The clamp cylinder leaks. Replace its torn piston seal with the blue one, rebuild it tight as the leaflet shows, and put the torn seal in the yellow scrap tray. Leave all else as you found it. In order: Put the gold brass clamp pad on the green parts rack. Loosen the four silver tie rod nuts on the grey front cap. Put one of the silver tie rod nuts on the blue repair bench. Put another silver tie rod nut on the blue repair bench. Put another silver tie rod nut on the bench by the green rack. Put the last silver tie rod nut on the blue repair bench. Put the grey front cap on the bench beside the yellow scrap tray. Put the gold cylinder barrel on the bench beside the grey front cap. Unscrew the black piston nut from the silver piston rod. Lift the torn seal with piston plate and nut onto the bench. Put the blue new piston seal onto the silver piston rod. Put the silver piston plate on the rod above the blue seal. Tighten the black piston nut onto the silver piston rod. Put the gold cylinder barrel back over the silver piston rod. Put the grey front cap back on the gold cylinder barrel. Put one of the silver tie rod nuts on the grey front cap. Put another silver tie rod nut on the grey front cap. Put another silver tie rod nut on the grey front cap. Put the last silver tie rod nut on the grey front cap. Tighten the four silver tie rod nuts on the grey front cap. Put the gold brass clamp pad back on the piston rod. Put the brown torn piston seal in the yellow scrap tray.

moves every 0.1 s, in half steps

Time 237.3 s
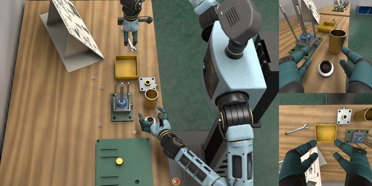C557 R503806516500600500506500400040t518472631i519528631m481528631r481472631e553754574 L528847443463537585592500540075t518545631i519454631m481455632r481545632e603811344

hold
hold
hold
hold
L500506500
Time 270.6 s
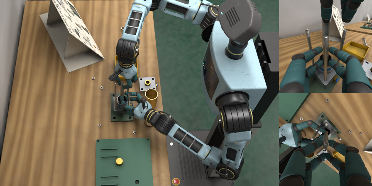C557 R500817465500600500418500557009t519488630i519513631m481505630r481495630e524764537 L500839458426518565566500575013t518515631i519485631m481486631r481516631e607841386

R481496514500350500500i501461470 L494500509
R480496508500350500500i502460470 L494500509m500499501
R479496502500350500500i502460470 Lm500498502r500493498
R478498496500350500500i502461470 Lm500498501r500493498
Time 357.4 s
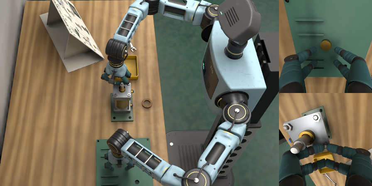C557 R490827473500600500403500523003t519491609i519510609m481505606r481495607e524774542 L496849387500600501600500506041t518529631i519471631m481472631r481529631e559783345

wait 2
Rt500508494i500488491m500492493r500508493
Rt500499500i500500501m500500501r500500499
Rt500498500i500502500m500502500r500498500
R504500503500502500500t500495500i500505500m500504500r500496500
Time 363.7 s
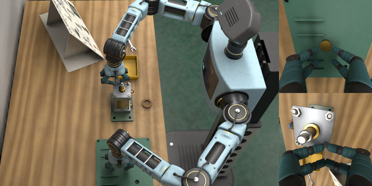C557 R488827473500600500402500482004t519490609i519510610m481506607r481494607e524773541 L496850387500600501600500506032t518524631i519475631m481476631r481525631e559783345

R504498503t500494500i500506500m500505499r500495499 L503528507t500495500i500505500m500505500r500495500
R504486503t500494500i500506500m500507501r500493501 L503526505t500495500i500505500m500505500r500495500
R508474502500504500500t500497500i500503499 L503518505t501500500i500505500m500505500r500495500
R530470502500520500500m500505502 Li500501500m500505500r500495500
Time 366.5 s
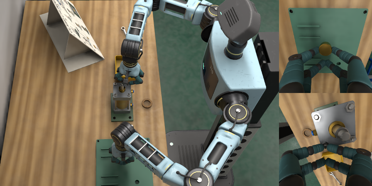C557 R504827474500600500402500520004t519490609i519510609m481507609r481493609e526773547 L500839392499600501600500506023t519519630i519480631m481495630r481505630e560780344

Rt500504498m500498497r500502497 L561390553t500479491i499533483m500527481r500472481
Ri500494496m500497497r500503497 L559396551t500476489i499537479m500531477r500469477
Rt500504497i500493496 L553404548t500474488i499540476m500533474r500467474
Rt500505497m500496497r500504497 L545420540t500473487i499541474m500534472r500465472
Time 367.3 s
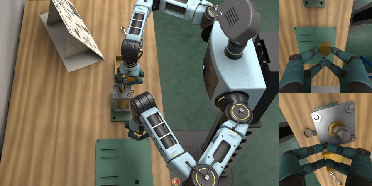C557 R504827474500600500402500520003t519491609i519510609m481506607r481494607e526773547 L514813404500600500600500506022t519518630i519480631m481496629r481505630e560772344

R504500503500504500500t500507495i500490492m500494495r500506495
R505500503500522500500
R508500502500546500500i500488492m500493495r500507495
R510500500500562500500
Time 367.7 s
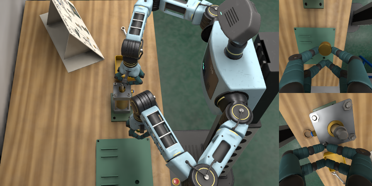C557 R504827474500600500405500530003t519491609i519510609m481506607r481494607e526773547 L515812405500600500600500506022t519518630i519480631m481496629r481505630e560772345

R513500498500566500500t500508494i500487490m500492494r500508494
R511500498500548500500
Rt500509493i500486489m500491493r500509493
hold
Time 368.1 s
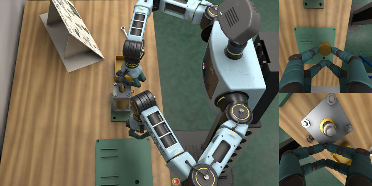C557 R506827473500600500418500557003t519490609i519510609m481505607r481495607e526773547 L515812405500600500600500506022t519518630i519480631m481496629r481505630e560772345

Rt500510492i500485488m500490492r500510492
hold
Ri500484487r500511491
R504500503500504500500t500511491i500484486m500489491
R506500501500526500500e500496500
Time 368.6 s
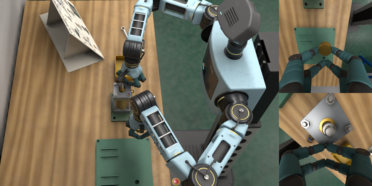C557 R506827473500600500419500559003t519491609i519510609m481505606r481495607e526773547 L515812405500600500600500506022t519518630i519480631m481496629r481505630e560772345

R508500500500552500500i500483485m500488490r500512490
R509500496500572500500
R509500494498580500500t500512490i500482484m500487489r500513489 Li499542473
R509500494498582500500
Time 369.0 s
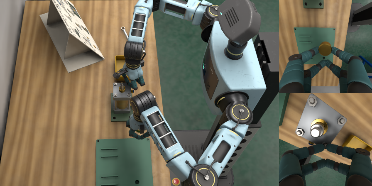C557 R507827472500600500443500582003t519490609i519509609m481505606r481495607e526773546 L515812405500600500600500506022t519518630i519480631m481496629r481505630e560772345

R508500491500582500500t500513489i500481482m500487488r500514487
R506500491500582500500
R506500489500578500500t500514488i500480481m500486487r500515486
R504500493500556502500
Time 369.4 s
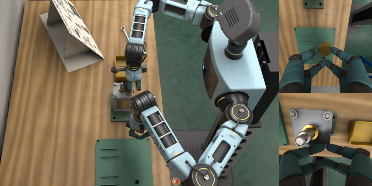C557 R508827469500600500493500600003t519491609i519510609m481505606r481495606e525773544 L515812405500600500600500506022t519518630i519480631m481496629r481505630e560772345

Ri500480480m500485486
hold
hold
R504500503
R504500501498506500500
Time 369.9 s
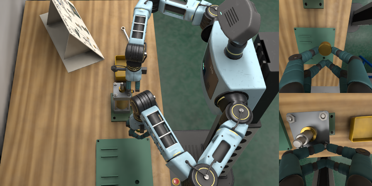C557 R508827469499600500500500600003t519491609i519509609m481505606r481495607e525773544 L515812405500600500600500506022t519518630i519480631m481496629r481505630e560772345

R502500498498526500500e499496496
R503500495498548500500
R503500495500544500500
hold
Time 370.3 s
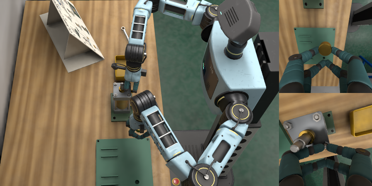C557 R508827468500600500521500598003t519490609i519510609m481505606r481495607e525772543 L515812405500600500600500506022t519518630i519480631m481496629r481505630e560772345

R502500500500510500500
hold
hold
Rt500511491i500484486m500488490r500512490
R504500503500500500500t500504497i500494496m500496497r500504497
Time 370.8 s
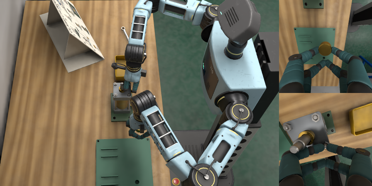C557 R508827468500600500523500597003t519490609i519510609m481505607r481495607e525772543 L515812405500600500600500506022t519518630i519480631m481496629r481505630e560772345

Rt500499500i500501500m500501500r500499500
R504498503500502500500t500497500i500504500m500503500r500497500
R502488500t500494500i500506500m500505499r500495499
R502476498500500500500t500494500i500506500m500507500r500493500 Lt500475488i499542472
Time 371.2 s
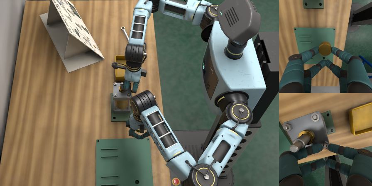C557 R508826468500600500523500597012t519486609i519514609m481509607r481491607e525772543 L515812405500600500600500506022t519518630i519480631m481496629r481505630e560772345

R502472478500494500500t500497500i500503500m500506502r500494502
R505476456500486500500
R507484434500480500500t500501500m500502502 Li499541473
R509494428500478500500m500502501r500498501 Li499541473
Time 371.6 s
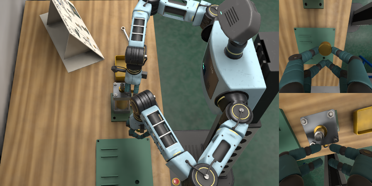C557 R508823460500600500515500599015t519485609i519515609m481514609r481486609e523770537 L515812405500600500600500506022t519518630i519480631m481496629r481505630e560772345

R507510446500482502500 Li499542473
R504526470m500501500r500499500 Li499542473
R504528491 Li499542473
R504522501 Li499542472
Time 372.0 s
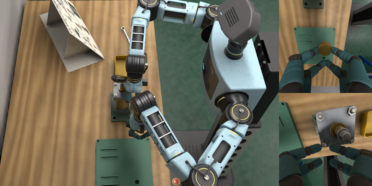C557 R509826455500600501509499600015t519485609i519515609m481515609r481485609e522771530 L515812405500600500600500506022t519518630i519480631m481496629r481505630e560772345

R504510503498500500500 Li499542472
R502504502 Li499542472
Li499542472
Li499542472
Li499542472
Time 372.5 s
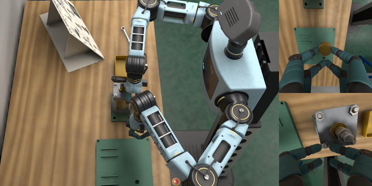C557 R509827455500600500509500600015t519485609i519515609m481515609r481485609e522772530 L515812405500600500600500506022t519518630i519480631m481496629r481505630e560772345

Rt500505500i500495500m500495500r500505500 Li499542472
Li499542472
Rt500505500i500495500m500495500r500505500 Li499542472
Rt500505500i500495500m500495500r500505500 Li499542472
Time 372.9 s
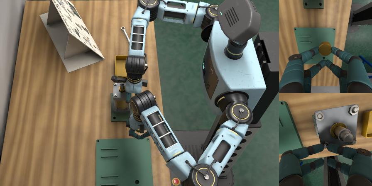C557 R509827455500600500509500600005t519490609i519511609m481510609r481490609e522772530 L515812405500600500600500506022t519518630i519480631m481496629r481505630e560772345

Rt500499500i500495500m500495500r500505500 Li499542472
Rt500499500i500500499m500495500r500505500 Li499542472
Rt500504498i500496497m500497498r500503498 Li499542472
Rt500508495i500492494m500493494r500507494 Li499542472
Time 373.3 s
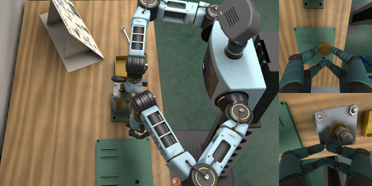C557 R509827455500600500509500600004t519490609i519509609m481507609r481494609e522772530 L515812405500600500600500506022t519518630i519480631m481496629r481505630e560772345

Rt500506496i500494496m500495495r500505495 Li499542472
Rt500506496i500492495 Li499542472
Rt500507496m500495496r500505496 Li499542472
Rt500507495i500491493m500494495r500506495 Li499542472
Ri500490493 Li499542472
Li499542472
Rt500508494i500489492m500493494r500507494 Li499542472
Li499542472
R502500502500504500500t500509493i500488491m500492493r500508493 Li499542472
R502500500500524500500 Li499542472
R501500496500546500500t500510493i500487490m500491493r500509493 Li499542472
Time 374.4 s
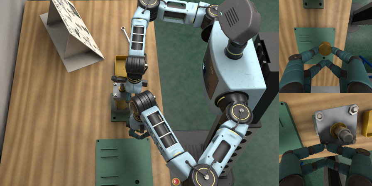C557 R509827454500600500512500599003t519491610i519510609m481505607r481495607e522772530 L515812405500600500600500506022t519518630i519480631m481496629r481505630e560772345

R499502494500564500500 Li499542472
R500502492500566500500t500510492i500486489m500490492r500510492 Li498542472
R499502496500550500500t500511491i500485487 Li498542472
Ri500484487m500489491r500511491 Li498542472
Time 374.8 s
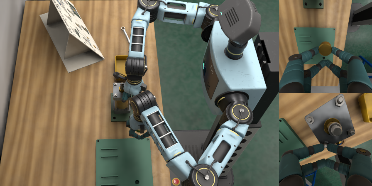C557 R508827453500600500545500589004t519490610i519510610m481505607r481495607e521772528 L515812405500600500600500506022t519518630i519480631m481496629r481505630e560772345

Li498542472
Rt500512490i500483486m500488490r500512490 Li498542472
Li498542472
Rt500513489i500482484m500487489r500513489 Li498542472
Lt500475489i498542472
Ri500481483m500487488r500513488 Li498542472
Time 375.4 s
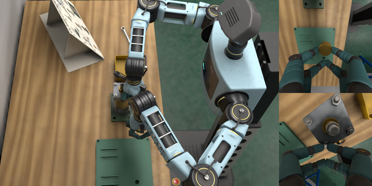C557 R508827453500600501549499587004t519490610i519510610m481505607r481495607e521772528 L515812405500600500600500506022t519518630i519480631m481496629r481505630e560772345

Rt500514488i500481482m500486487r500514487 Li498542472
Li498541472
Rt500515487i500480481m500485486r500515486 Lt500474488i498541472
Li498541472
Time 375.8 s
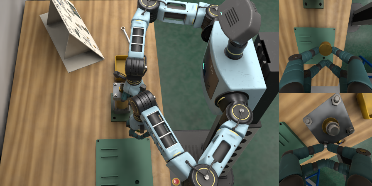C557 R508827453500600501548499587004t519490610i519510610m481505607r481495607e521772528 L515812405500600500600500506022t519519630i519481630m481496629r481505630e560772345

Ri500479480m500485485r500515485 Li498541473
R502502502498506500500 Li498541473
R498502500498530500500 Li498541473
R496502497498554500500 Li498541473
R496502497500550500500 Li498541473
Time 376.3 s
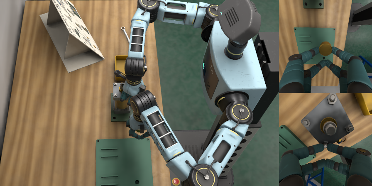C557 R508827452500600500559500580004t519490610i519510610m481505607r481495607e521772528 L515812405500600500600500506022t519519630i519481630m481496629r481505630e560772345

R498502500500532500500 Li498541473
Li498541473
Li498541473
Li498541473
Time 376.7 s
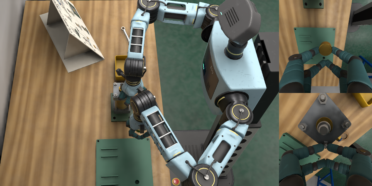C557 R507827452500600501569499572005t519490610i519511610m481505607r481495607e521772527 L515812405500600500600500506022t519519630i519481630m481496629r481505630e560772345

R502500502500500500500 Li498541473
Li498541473
Li498541473
Li498541473
R502498502500500500500 Li498541473
Li498541473
Rm500486485r500514485 Lr500466472
Rm500487485r500513485 Lm500533472r500467472
Ri500480480m500488486r500512486 Lm500532472
R502500502t500508495i500489492m500495495r500505495
R502502502498502502500t500499500i500501500m500504501r500496501 Lm500533473
Rt500497500i500503500m500506501r500494501
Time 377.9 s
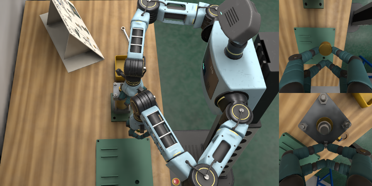C557 R507827452500600501569499572005t519490610i519511610m481506606r481494606e521772527 L515812405500600500600500506022t519519630i519481630m481495629r481505629e560772345

Rt500495500i500505500m500508501r500492501
R501492504t500494500i500506500m500509501r500491501
R502476502500502500500t500497500m500506502r500493502 Lr500466473
R485468501500516500500i500501500 Li498541473m500534473
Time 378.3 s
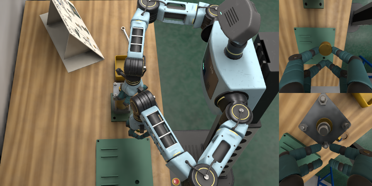C557 R507827452500600500570500572015t519485610i519515610m481514607r481486607e521772527 L515812405500600500600500506022t519519630i519481630m481495629r481505629e560772345

R460472496500540500500t500500499i500499499r500499501 Li498541472r500466472
R434484493500562500500r500500501 Li498541472
R420490492500574500500m500500501 Li498541473
R430504494500566500500 Li498541473
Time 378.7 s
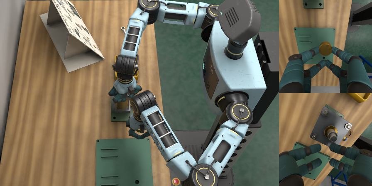C557 R498823451501600500587499548015t519484609i519515609m481516609r481484609e521770523 L515812405500600500600500506022t519519630i519481630m481495629r481505629e560772345

R452520496500546502500r500501500 Li498541473
R476530499500524502500 Li498541473
R494526501500510502500m500499500r500501500 Li498541473
R500516502 Li498541473
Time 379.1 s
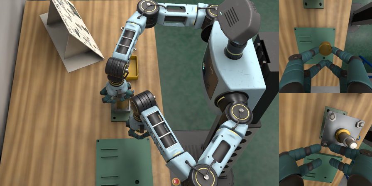C557 R491826450501600500596499529015t519484609i519515609m481516609r481484609e521772520 L515812405500600500600500506022t519519630i519481630m481495629r481505629e560772345

Li498541473
R502502502 Li498541473
Li498541473
Li498541473
Rt500501500i500499500m500499500r500501500 Li498541473
Rt500505500i500495500m500495500r500505500 Li498541473
